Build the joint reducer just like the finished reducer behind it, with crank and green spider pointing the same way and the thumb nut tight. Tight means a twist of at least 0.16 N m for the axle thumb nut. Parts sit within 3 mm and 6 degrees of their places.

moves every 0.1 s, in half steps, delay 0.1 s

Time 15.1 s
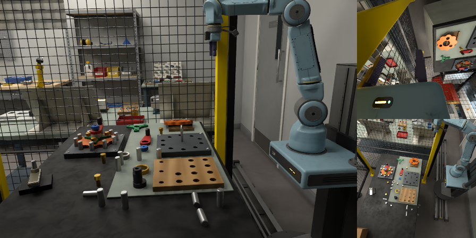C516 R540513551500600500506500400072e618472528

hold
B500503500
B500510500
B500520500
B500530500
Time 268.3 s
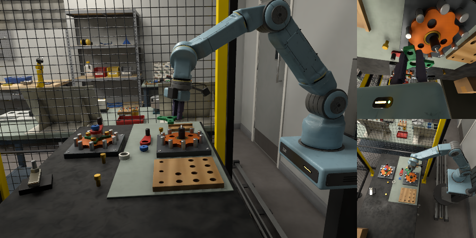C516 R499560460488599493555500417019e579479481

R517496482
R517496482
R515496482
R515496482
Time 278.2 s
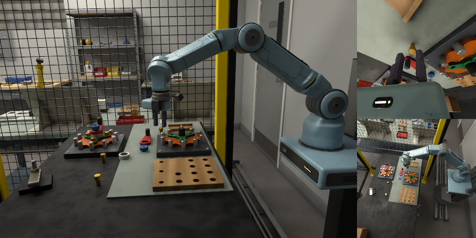C516 R484573478500600500585500448026e561497489

hold
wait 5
R501502498
R501506498
R499510497
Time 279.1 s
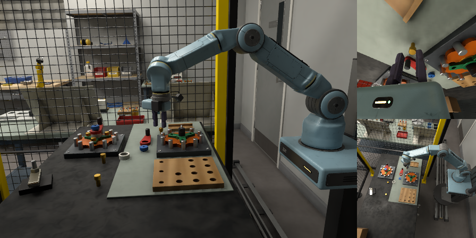C516 R484573478500600500585500448026e561497489

R499512497
R499512497
R501512498
R500512500
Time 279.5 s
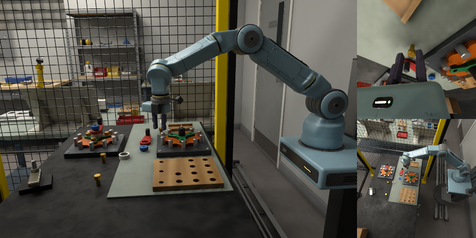C516 R484576477500600500585500448026e560498489

R500510500
hold
R500502500
R499500502500500500474
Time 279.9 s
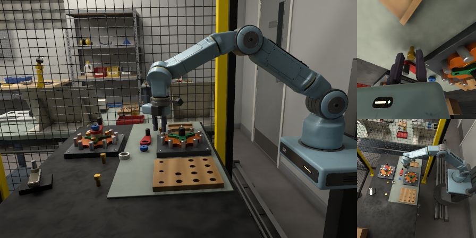C516 R484577477500600500585500448026e559498489

hold
R500500500
hold
hold
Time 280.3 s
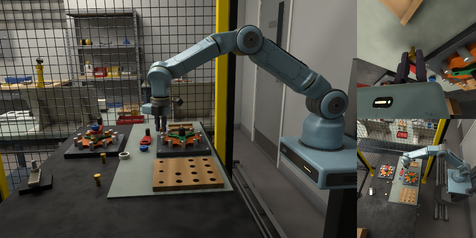C516 R484577477500600500585500448014e559498489

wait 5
R500498500
R500494500
R500490500
R500484500
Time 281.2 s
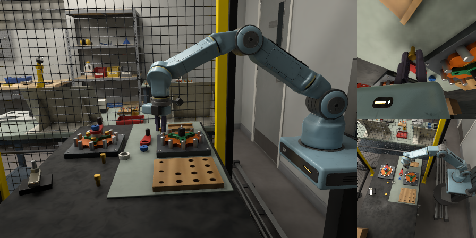C516 R484576477500600500585500448014e560498489

R501478498
R501472496
R502470488
R503472480
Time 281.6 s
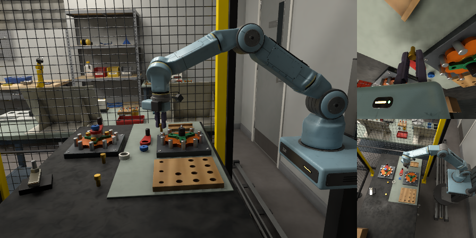C516 R484571477500600500585500448014e561496488

R505478472
R507482468
R507482467
R507484467
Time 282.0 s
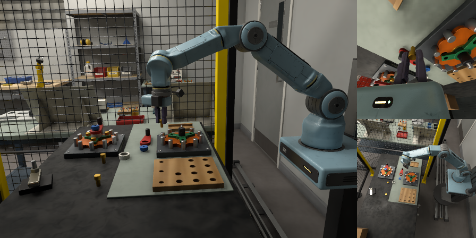C516 R485566470500600500585500448014e563494485

R507486467
R508488465
R511490463
R512492464
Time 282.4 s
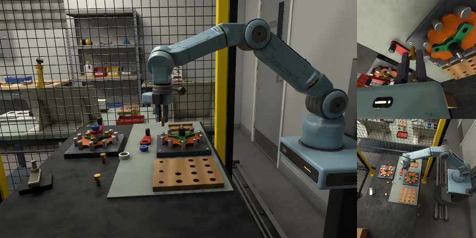C516 R487564463500600500585500448014e564493481

R511494463
R511496463
R510500465
R510500465
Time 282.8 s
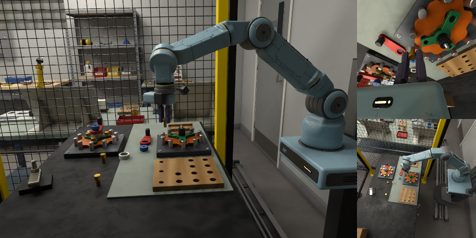C516 R489562455500600500585500448014e565493477

R510500465
R511500463
R512498464
R512498466
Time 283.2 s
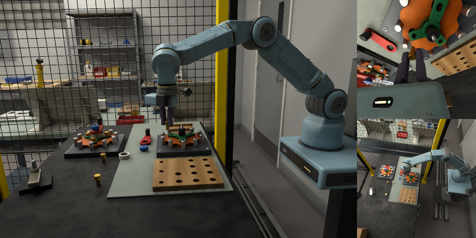C516 R491562447500600500585500448014e566493474

R516500467
R521502471
R529502478
R534502486
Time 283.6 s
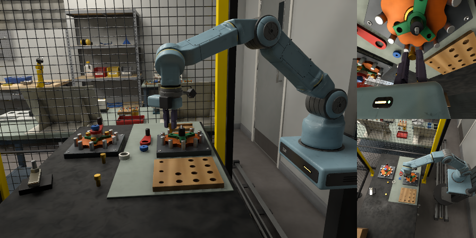C516 R495563441500600500585500448014e569491471

R532504492
R529508495
R520512498
R511512499
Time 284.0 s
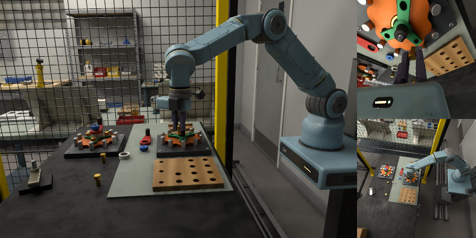C516 R502564439500600500585500448014e573487471

R504512499
R502508501
hold
hold
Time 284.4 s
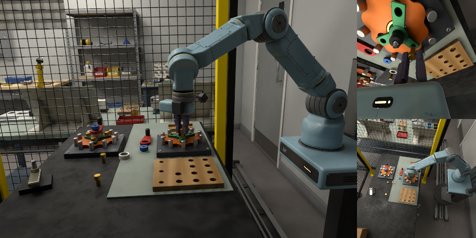C516 R503566439500600500585500448014e573487471

R500500500
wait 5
R501500498
R503502499
R503504499
R500506500
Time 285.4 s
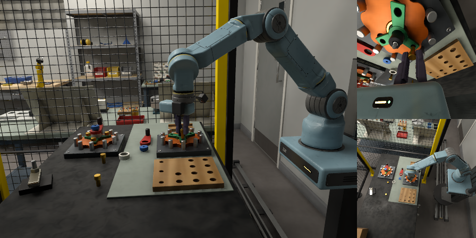C516 R503567439500600500585500448014e573487471

R500508500
R500508500
R502508501
R502508501
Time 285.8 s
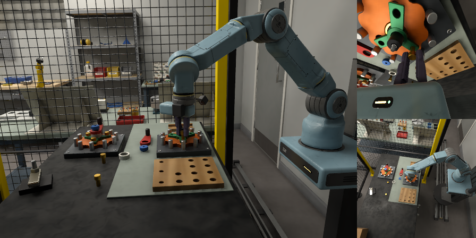C516 R503568439500600500585500448014e572488471

R500508500
R500508500
R500506500
R500506500
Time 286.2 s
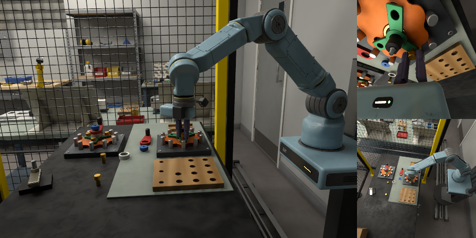C516 R503570439500600500585500448014e572488471

R500506500
hold
R500502500
hold
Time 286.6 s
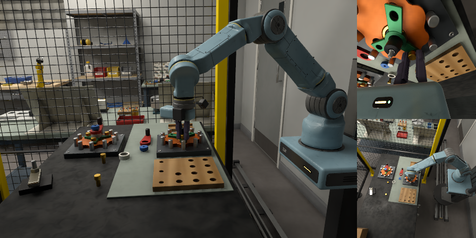C516 R503571439500600500585500448014e572488470

hold
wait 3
R500500500500500500514
R500500500500500500510
hold
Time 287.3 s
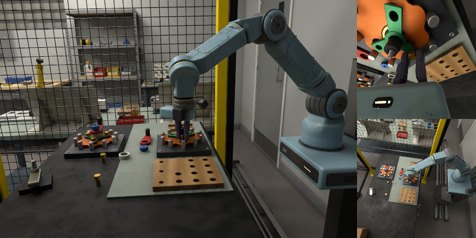C516 R503571439500600500585500448024e572488470

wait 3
R503498499
R503494499
R503488499
R500482500
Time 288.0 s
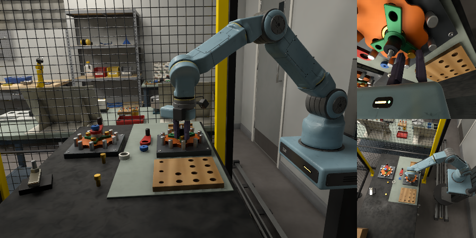C516 R504570439500600500585500448024e572488471

R495476496499504502500
R487474489496508505500
R476482479493514508500
R467490472492520512500
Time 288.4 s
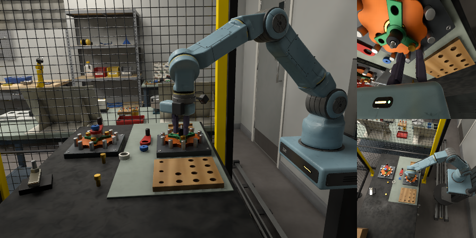C516 R502565437497600498583501444024e573487470

R462496468491524514500
R460498467489524513500
R464500469489522513500
R467498474492518512500
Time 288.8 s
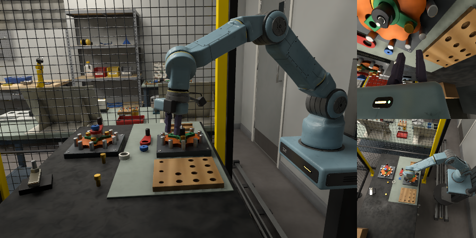C516 R494564430487599492572504431024e571491467

R476496479495514509500
R482498485496512507500
R489498490496508505500
R493498496497504503500
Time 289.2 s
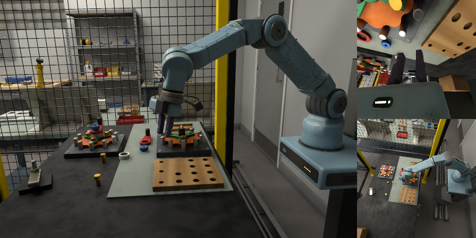C516 R489564426480597490564505424024e570492465

hold
R498500499
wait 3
B500501500
R501500504 B500502500
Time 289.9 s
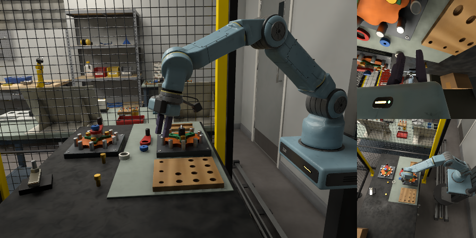C516 R488564426479597489563505423024e570493464

R500500506 B500503500
R500500506 B500503500
R499500508 B500504500
R501500511 B500505500
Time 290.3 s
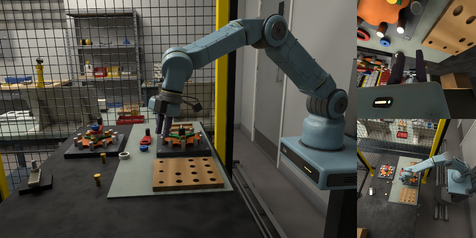C516 R488564426479597489563505423024e570492464

R500500513 B500507500
R500500513 B500508500
R499500516 B500508500
R498500518 B500509500
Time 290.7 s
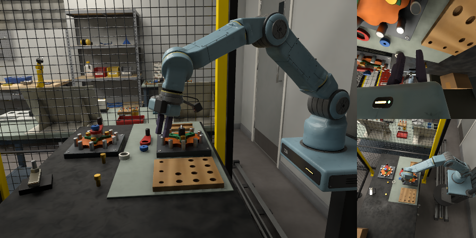C516 R488564425479597489563505423024e571491463

R499500521 B500510500
R500500519 B500510500
R499500521 B500511500
R497500527 B500512499
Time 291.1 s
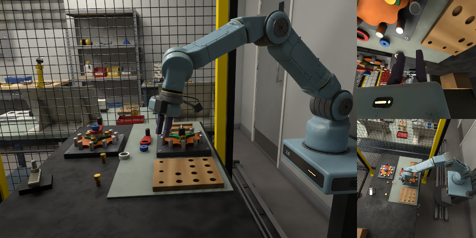C516 R488564426479597489563505423024e571490461

R498500525 B500513499
R497500527 B500513500
R498500529 B500514500
R498500529 B500515500
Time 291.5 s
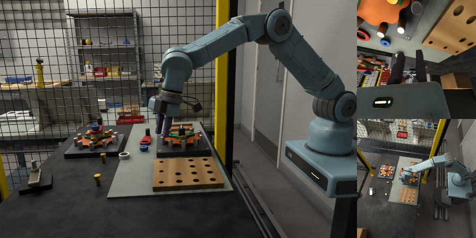C516 R488564426479597489563505423024e571488458

R498500529 B500516500
R498500531 B500516500
R497500533 B500516500
R499500534 B500516500
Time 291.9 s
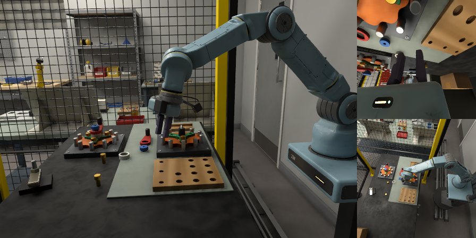C516 R488564426479597489563505423024e572487455

R499500534 B500516500
R497500533 B500517499
R496500535 B500517499
R499500534 B500517500
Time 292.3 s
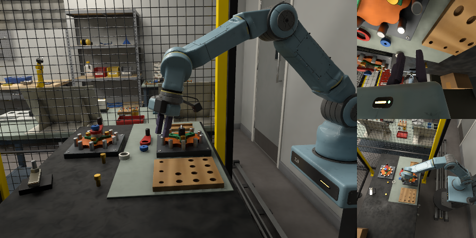C516 R488564426479597489563505423024e572486452

R499500534 B500517500
R498500535 B500518500
R497500533 B500518500
R498500535 B500518500
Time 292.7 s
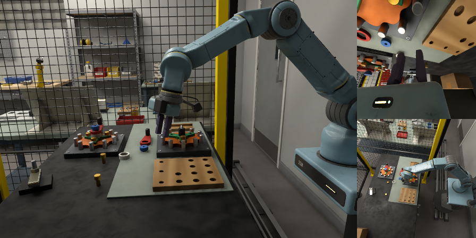C516 R488564426479597489563505423024e573485448

R499500534 B500517500
R499500534 B500517500
R497500533 B500516500
R498500531 B500516499
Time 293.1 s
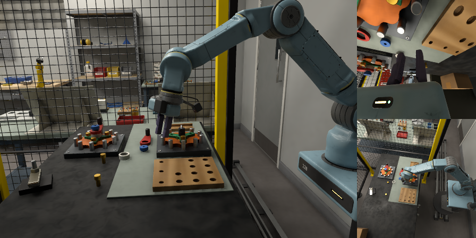C516 R488564426479597489563505423024e574485445

R497500533 B500516499
R498498531 B500516500
R498500529 B500515500
R498500529 B500514500
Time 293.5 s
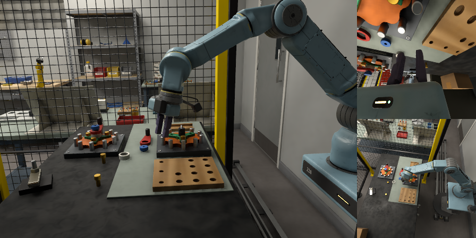C516 R488564426479597489563505423024e574484442

R499500527 B500513500
R500500525 B500513500
R498500525 B500513500
R498500523 B500512500
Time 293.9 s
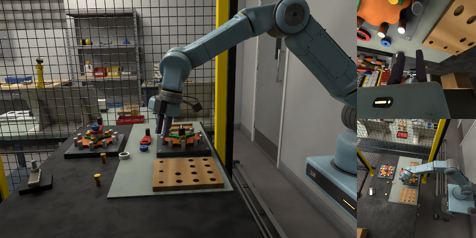C516 R488564426479597489563505423024e574484439

R498500523 B500511500
R499500521 B500510500
R499500516 B500509500
R499502516 B500509500
